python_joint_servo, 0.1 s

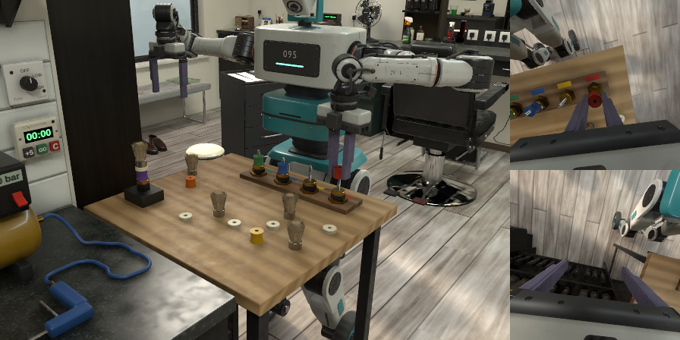R joints 116 100 -85 129 -74 116 -147, 256 -422 180, 0 0 -100, 0 100 0, 128. L joints 101 71 -95 124 96 -92 43, 366 300 93, 0 1 -100, 17 98 1, 30. Torso joints 353. Base. Camera 1379 803 542, -74 -56 -37, -61 80 0
right.servo_j([2.016, 1.741, -1.492, 2.248, -1.287, 2.016, -2.573])
right.gripper.move(0.128)
left.servo_j([1.760, 1.232, -1.662, 2.161, 1.668, -1.613, 0.752])
left.gripper.move(0.030)
torso.move(0.353)
base.move(0.000, 0.000, 0.000)

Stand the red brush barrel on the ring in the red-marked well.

left.servo_j([1.753, 1.233, -1.664, 2.161, 1.661, -1.607, 0.752])
left.gripper.move(0.000)
